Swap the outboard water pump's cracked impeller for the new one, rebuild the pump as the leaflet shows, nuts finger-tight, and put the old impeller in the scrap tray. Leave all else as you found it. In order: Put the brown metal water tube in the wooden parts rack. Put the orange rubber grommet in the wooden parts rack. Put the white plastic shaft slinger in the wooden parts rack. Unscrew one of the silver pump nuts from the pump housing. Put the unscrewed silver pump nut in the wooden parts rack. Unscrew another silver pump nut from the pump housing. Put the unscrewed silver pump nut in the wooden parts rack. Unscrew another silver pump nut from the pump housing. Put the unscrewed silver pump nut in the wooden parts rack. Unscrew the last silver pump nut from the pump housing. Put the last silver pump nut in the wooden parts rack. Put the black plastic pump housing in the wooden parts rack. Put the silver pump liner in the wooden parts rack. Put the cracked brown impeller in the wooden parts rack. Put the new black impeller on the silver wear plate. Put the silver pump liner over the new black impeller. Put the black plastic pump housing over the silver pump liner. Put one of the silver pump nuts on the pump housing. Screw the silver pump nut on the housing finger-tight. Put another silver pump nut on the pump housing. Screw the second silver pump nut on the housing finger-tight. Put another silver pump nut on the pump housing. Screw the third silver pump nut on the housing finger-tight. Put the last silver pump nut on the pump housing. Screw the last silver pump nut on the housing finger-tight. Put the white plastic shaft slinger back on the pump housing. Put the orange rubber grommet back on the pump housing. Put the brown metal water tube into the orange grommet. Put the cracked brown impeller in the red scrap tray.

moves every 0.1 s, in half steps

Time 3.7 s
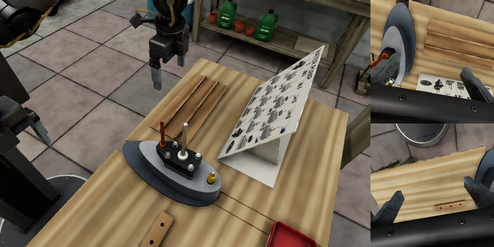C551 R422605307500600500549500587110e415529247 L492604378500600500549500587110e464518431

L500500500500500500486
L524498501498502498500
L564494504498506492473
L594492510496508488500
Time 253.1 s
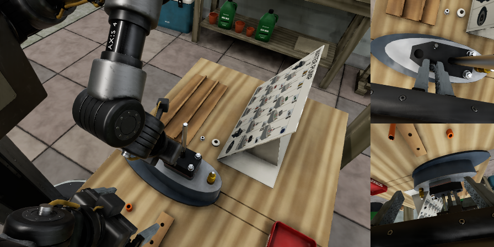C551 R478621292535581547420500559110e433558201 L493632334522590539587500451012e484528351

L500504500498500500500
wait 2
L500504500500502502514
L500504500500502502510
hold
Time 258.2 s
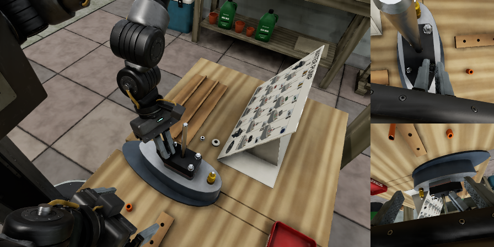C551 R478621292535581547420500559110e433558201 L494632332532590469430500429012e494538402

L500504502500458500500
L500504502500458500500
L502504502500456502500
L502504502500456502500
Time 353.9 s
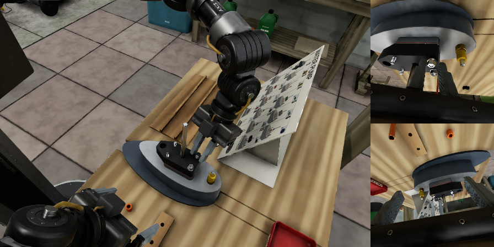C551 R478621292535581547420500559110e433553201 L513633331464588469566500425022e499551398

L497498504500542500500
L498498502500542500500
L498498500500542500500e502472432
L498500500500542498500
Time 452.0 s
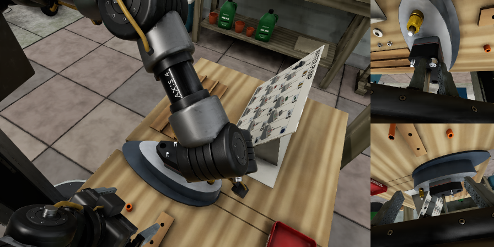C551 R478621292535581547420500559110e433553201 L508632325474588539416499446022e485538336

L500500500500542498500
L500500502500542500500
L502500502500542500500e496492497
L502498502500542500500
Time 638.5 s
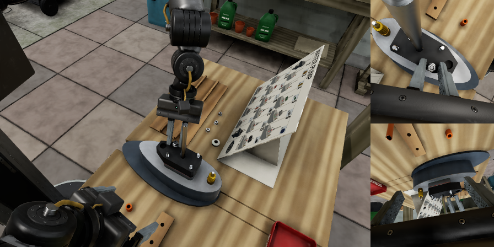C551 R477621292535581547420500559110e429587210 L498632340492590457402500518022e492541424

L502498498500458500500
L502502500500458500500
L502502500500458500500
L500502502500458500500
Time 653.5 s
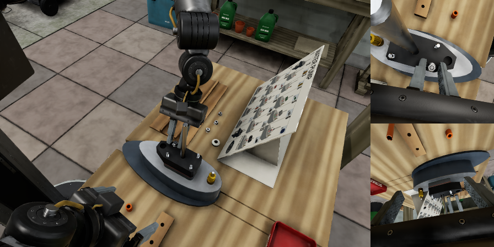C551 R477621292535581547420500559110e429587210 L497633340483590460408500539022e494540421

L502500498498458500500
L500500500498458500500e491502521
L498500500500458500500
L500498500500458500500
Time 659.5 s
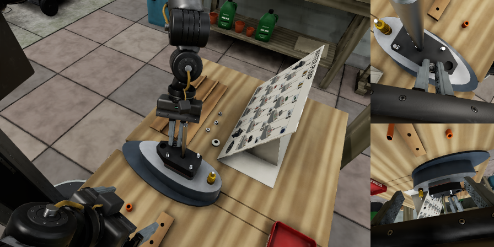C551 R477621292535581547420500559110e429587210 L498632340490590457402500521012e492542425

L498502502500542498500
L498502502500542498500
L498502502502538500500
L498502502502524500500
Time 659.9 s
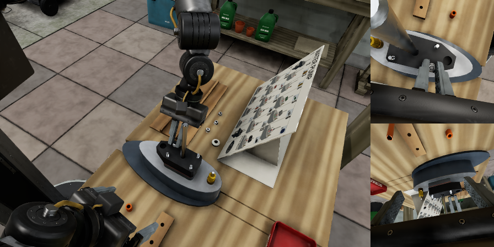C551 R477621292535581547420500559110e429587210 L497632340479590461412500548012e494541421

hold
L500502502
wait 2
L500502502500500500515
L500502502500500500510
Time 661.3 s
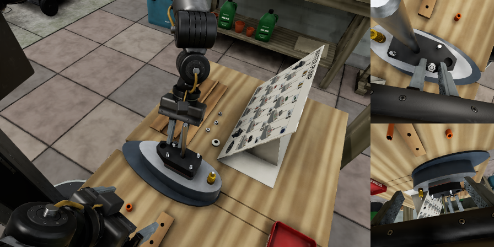C551 R477621292535581547420500559110e429587210 L497632340485590458405500532022e493542423

L500500500500458500500
L500498500500458500500
L502498500500458498500
L502500500500458498500
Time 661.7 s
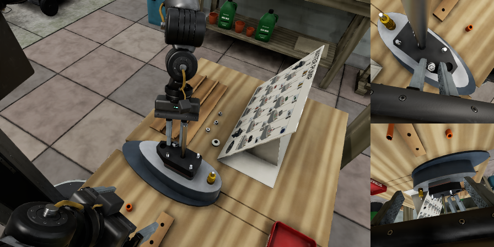C551 R477621292535581547420500559110e429587210 L498632340499590456400500503022e491543426

L502502500500456500500
Re500500500 L500500500500458500500e500498498
L500500498500458500500
L503498496500458500500
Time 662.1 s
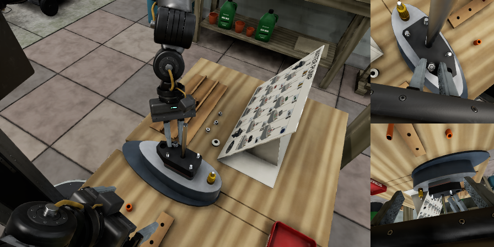C551 R477621292535581547420500559110e429587210 L498633340512590458404500473022e491544426

L502500498500458500500
L500500500500458500500
L500500500500458500500
L502500500500458500500
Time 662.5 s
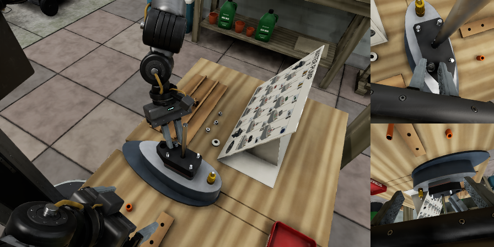C551 R477621292535581547420500559110e429587210 L498632340523590463416500446022e493544422

L502500500500458500500e517486456
L502500500500458500500
L502500500502458500500
L502498502502458500500
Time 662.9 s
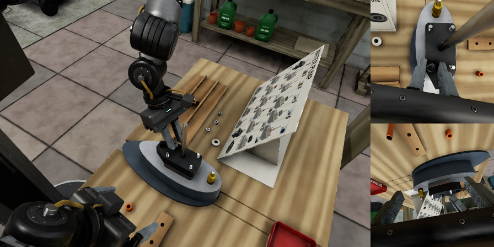C551 R477621292535581547420500559110e429587210 L499632340533590471435500424022e496541413

L502498502500458500500
L502500502500458498500
L502500502500456498500
L500500500502456500500
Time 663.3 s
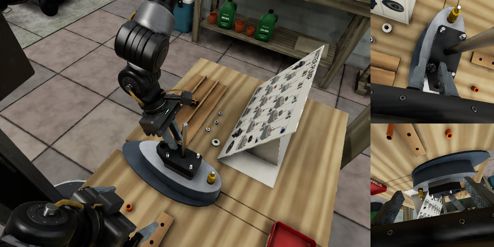C551 R477621292535581547420500559110e429587210 L499632341541590482461500408022e499538399

L500500500502458500500
L500500500500458500500e502478421
L500500502500456500500
L500498502500456500500
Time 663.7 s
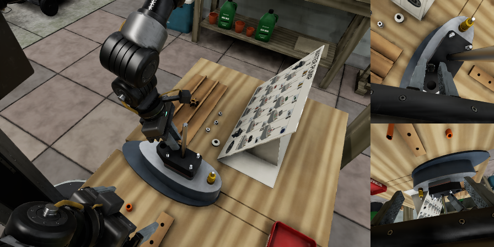C551 R477621292535581547420500559110e429587210 L499632341544590495489500401022e499534384

L499500504502466500500
L500500502500482500500
hold
hold
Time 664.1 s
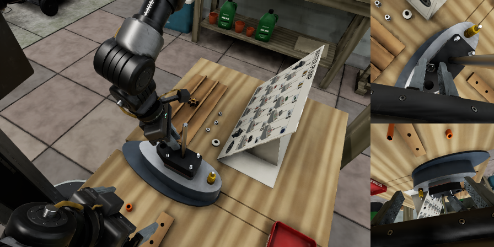C551 R477621292535581547420500559110e429587210 L499632341544590500501500400022e499533378

hold
L500500500500500500478
hold
hold
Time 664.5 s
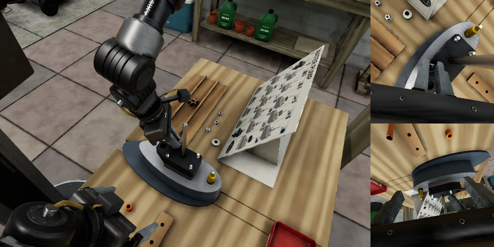C551 R477621292535581547420500559110e429587210 L499632341544590500501500400012e499533378

hold
L500500500500504500500
L498500498500516500500
L498500498500532500500
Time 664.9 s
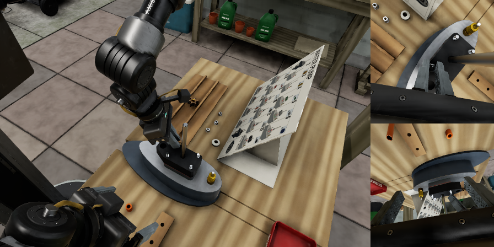C551 R477621292535581547420500559110e429587210 L499632341544590497494500400012e499533380

L498502498500540500500
L498502498500544500500
L498502498500542500500
L498502498500542500500
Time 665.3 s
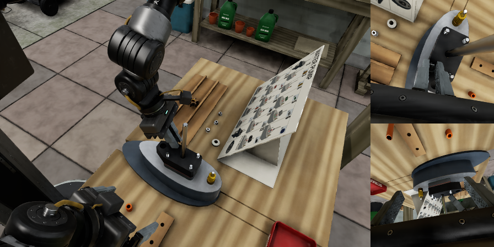C551 R477621292535581547420500559110e429587210 L499632341541590485465500406012e499536393

L498502500500542500500
L498502500500544502500e490518577
L498502500500542502500
L498502500500542500500
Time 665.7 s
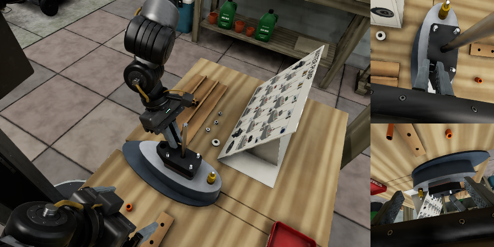C551 R477621292535581547420500559110e429587210 L499632341535590473439500421012e497540408

L498502500500542500500
L498502500500542500500
L498502500500542500500
L498502500500544500500
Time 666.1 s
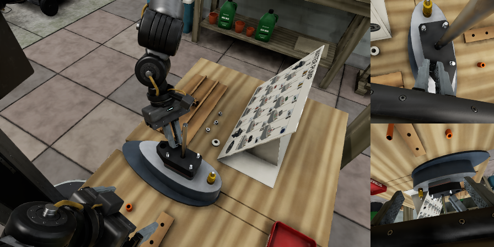C551 R477621292535581547420500559110e429587210 L499632340526590464418500443012e494543420

L498502500502544500500
L496502501502542500500e490500523
L498502502500542500500
L498502500500542500500
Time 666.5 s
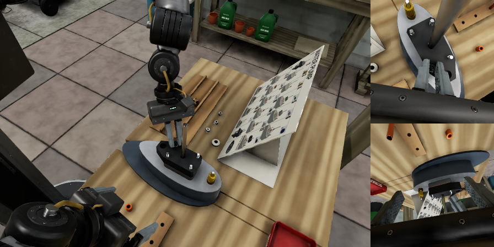C551 R477621292535581547420500559110e429587210 L498633340514590458405500470012e492544426

L498500500500542500500
L498500500502542500500
L498500502502542500500
L498500502500542500500
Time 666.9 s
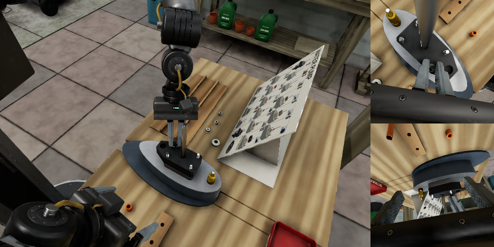C551 R477621292535581547420500559110e429587210 L498633340500590456400500499012e491544427

L498502502500540500500e503492490
L498502502500542500500
L498502502500542500500
L500502502500542500500
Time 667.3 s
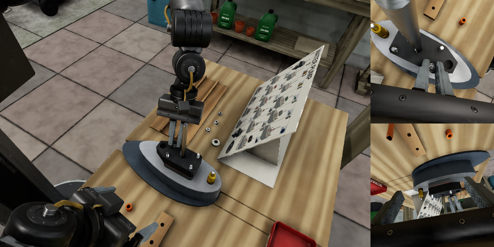C551 R477621292535581547420500559110e429587210 L497633340487590457404500529012e492543424

L500502502502542500500
L500502502502538498500
L500502502500524498500
hold
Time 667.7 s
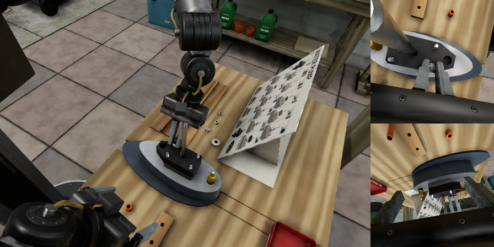C551 R477621292535581547420500559110e429587210 L497633340478590462413500549012e494541420

hold
hold
L500502502500500500515
L500502502500500500510
hold
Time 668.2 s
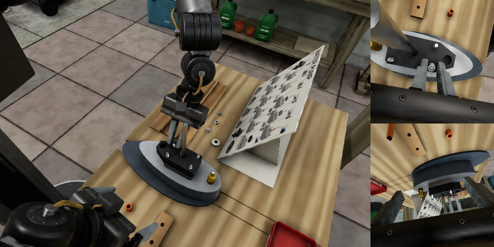C551 R477621292535581547420500559110e429587210 L497633341478590462413500550025e494541420

hold
L500500500500490500500
L500498500500474500500
L500498500500462500500
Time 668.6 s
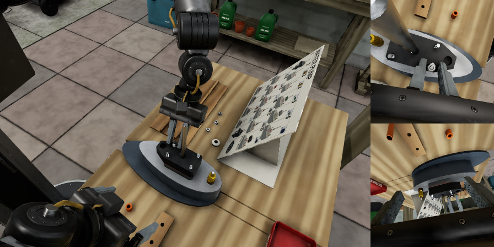C551 R477621292535581547420500559110e429587210 L497633341483590459408500539022e493542422

L502500500500458500500
L502500498500458500500
L500500498500458500500
L500500498500458500500
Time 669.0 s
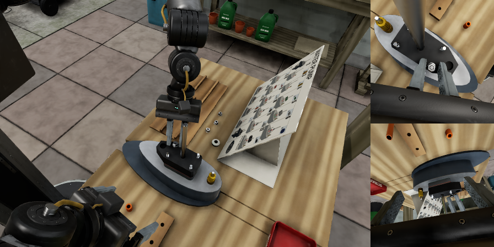C551 R477621292535581547420500559110e429587210 L498633340495590456401500511022e491544426

L502500498500458500500
L502498498500458500500
L502498498500458500500e503496494
L500498500500458500500
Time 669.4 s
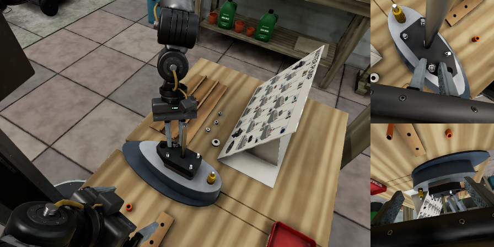C551 R477621292535581547420500559110e429587210 L498633340508590457402500481022e491545427

L500500500500458500500
L500500500500458500500
L504498499500458498500
L504500501500458498500
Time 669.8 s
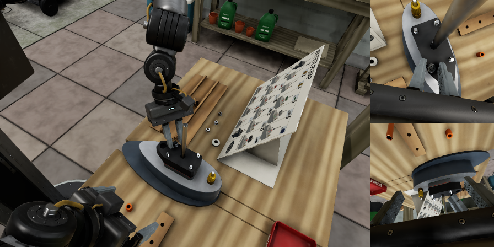C551 R477621292535581547420500559110e429587210 L499632340521590461412500453022e492545424

L502502500502458500500
L500502500502458500500e517486452
L500500500500458500500
L500498502500458500500
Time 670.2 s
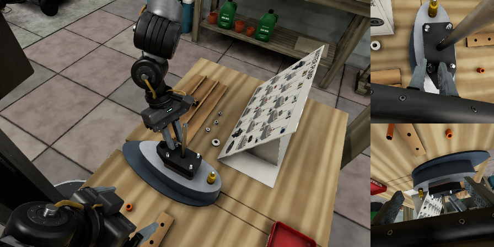C551 R477621292535581547420500559110e429587210 L499633340531590469430500429022e495543416

L499500504500458500500
L500500502500458500500e517478428
L500500500500456500500
L500500500502456500500
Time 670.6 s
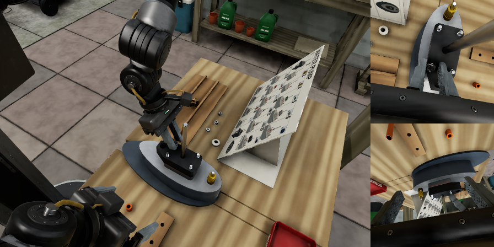C551 R477621292535581547420500559110e429587210 L499633341539590479454499411022e498539403

L500498500502458500500
L500498500500458500500
L500500502500456500500
L502500502500456500500
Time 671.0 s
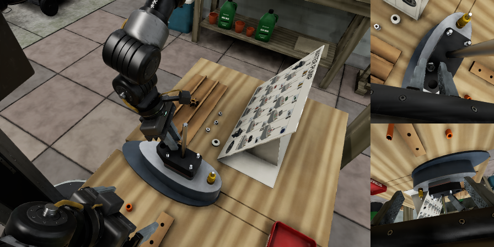C551 R477621292535581547420500559110e429587210 L499633341543590492482499402022e499536388

L502500502500456500500e495478428
L500498500500466500500
hold
hold
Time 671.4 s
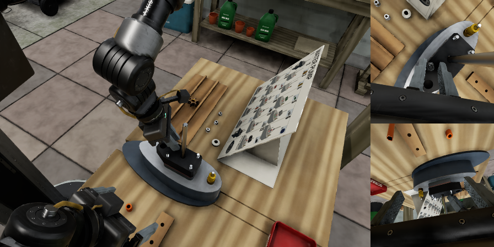C551 R477621292535581547420500559110e429587210 L499632341544590500501500400022e498533378

L502500502
hold
L500500500500500500478
hold
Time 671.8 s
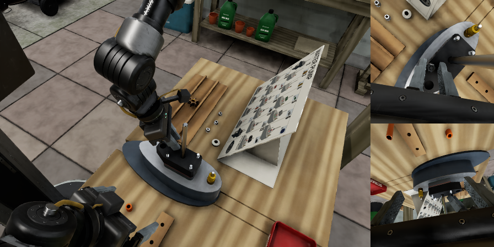C551 R477621292535581547420500559110e429587210 L499632341544590500501500400022e498533378

hold
hold
L500500498500500500500
hold
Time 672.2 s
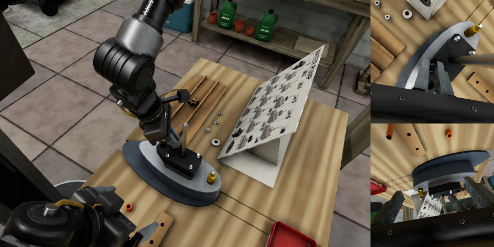C551 R477621292535581547420500559110e429587210 L499632341544590500501500400012e498533378

L500500498500502500500
L500500498500516500500
L501500496500532500500e502502539
L501500496500542500500
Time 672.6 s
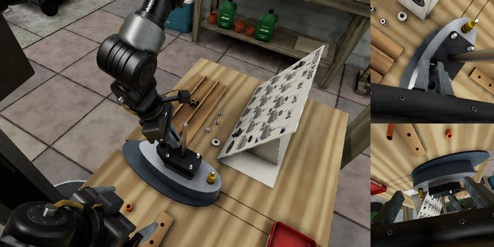C551 R477621292535581547420500559110e429587210 L499632341543590494486500401012e499533381

L500500498498542500500
L500502498498542500500
L500502498500542500500
L500502498500542500500
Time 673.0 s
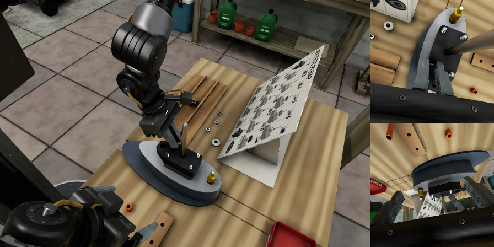C551 R477621292535581547420500559110e429587210 L499633341540590482458500409012e499536396

L500502498500542500500
L500502498500542500500e487516571
L500502498500542500500
L500502498500542500500
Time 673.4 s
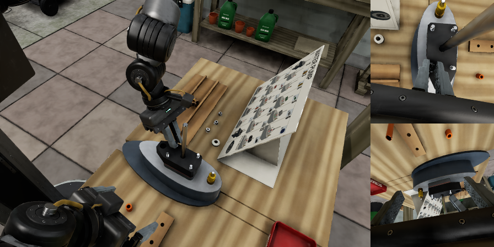C551 R477621292535581547420500559110e429587210 L499633341533590471433500426012e497539410

L500502498500542500500
L500502498500544500500
L500502498500542500500
L500502500500542500500
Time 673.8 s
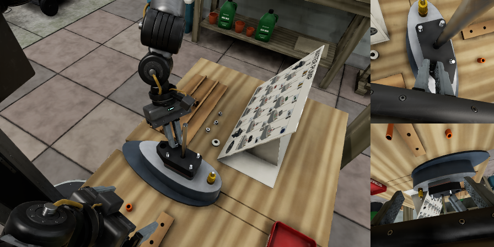C551 R477621292535581547420500559110e429587210 L498633340522590462414500449012e494543421

L498502500500542500500
L498502500500542500500e491500521
L498502500500542500500
L498502500500542500500
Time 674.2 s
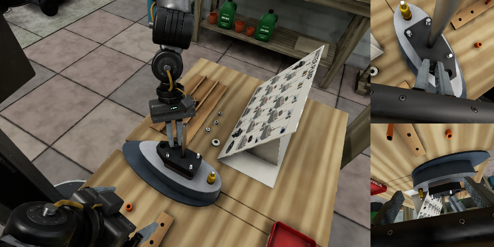C551 R477621292535581547420500559110e430587210 L498633340510590457403500477012e492543426

L498502500500542500500
L498502502500542500500
L498502502500542500500
L498502502500542500500
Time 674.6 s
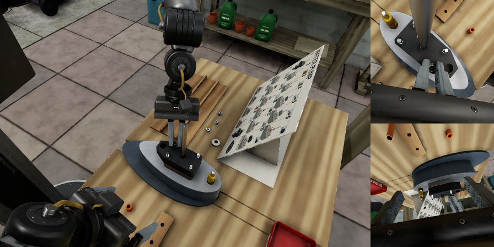C551 R477621292535581547420500559110e430587210 L498633340497590456400500506012e491543427

L500502502500542498500e507488483
L500502502502542498500
L500502500502542498500
L500502500502542500500
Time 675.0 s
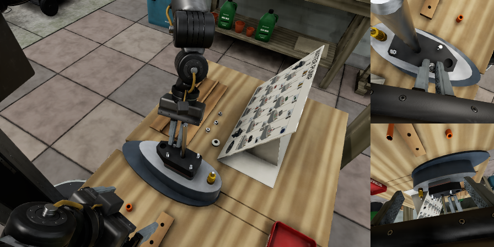C551 R477621292535581547420500559110e429587210 L497633340484590459407500536012e493541423

L500502500500540500500
L500502500500524498500
L500502500500510498500
hold
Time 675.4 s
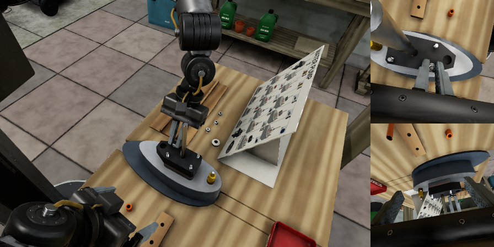C551 R477621292535581547420500559110e429587210 L497633340478590462413500549012e494540419

hold
L500502500500500500514
L500502500500500500510
hold
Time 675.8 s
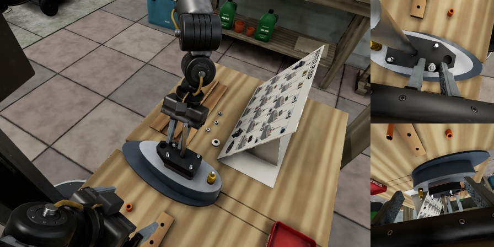C551 R477621292535581547420500559110e429587210 L497633340478590462413500550022e494540419

hold
L500498500500496500500
L500498500500482500500
L500500500500468500500
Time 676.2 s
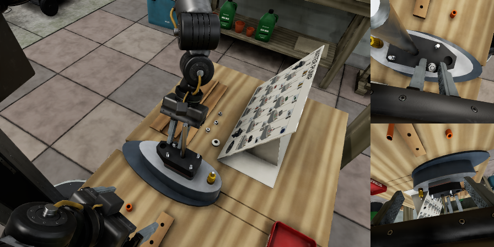C551 R477621292535581547420500559110e429587210 L497633340481590460410500543022e494541420

L500500500500460500500
L502500500500458500500
L502500498500456500500
L500500498500458500500
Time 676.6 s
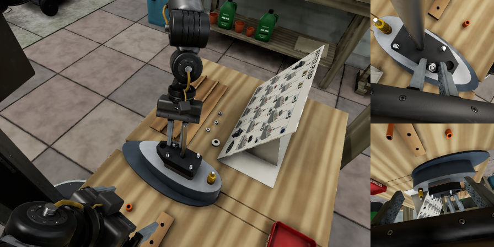C551 R477621292535581547420500559110e429587210 L498633340494590457401500514022e492543425

L500500498500458500500e497498510
L502498500500458500500
L502498500500458498500
L500500500500458500500
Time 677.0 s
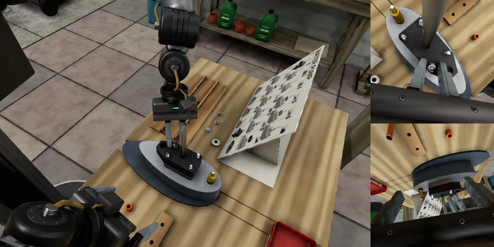C551 R477621292535581547420500559110e429587210 L498633340507590457401500484022e491543426

L500500500500458500500
L502500500500458500500
L502500500500458500500
L500500500500458500500
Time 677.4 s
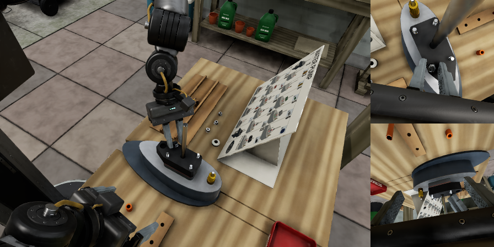C551 R477621292535581547420500559110e429587210 L498633340519590460410499456022e492544424

L500500500500458500500
L502500500500458498500e514486460
L502500500500458500500
L502500500502458500500
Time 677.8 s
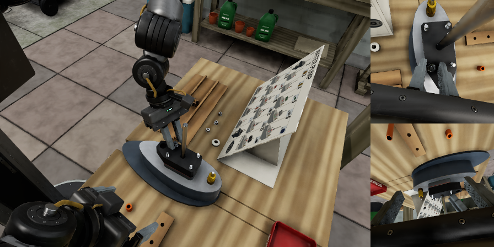C551 R477621292535581547420500559110e429587210 L499633340530590468427499432022e495542417

L502500500502458500500
L502500500500458498500
L502500500500456500500
L500500502500456500500
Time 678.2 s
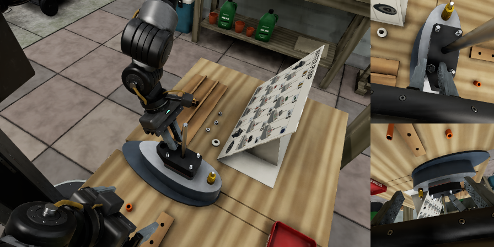C551 R477621292535581547420500559110e429587210 L499633341538590478451500413022e498539404

L502500502502456500500
L500500502502458500500e506476420
L500500502500458500500
L500500502500458500500
